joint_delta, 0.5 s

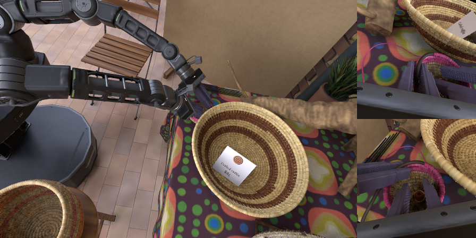R joints -14 70 1 47 -19 17 -9, 852 44 40, 73 32 -60, 46 -88 9, 28. L joints 12 71 31 45 -13 20 -44, 881 90 46, 75 -44 -50, -50 -86 0, 13. Torso joints 373. Camera 711 -438 659, 7 57 -82, 98 11 15

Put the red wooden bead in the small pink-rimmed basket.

R493465491545500490510500 L500500500500500500500497
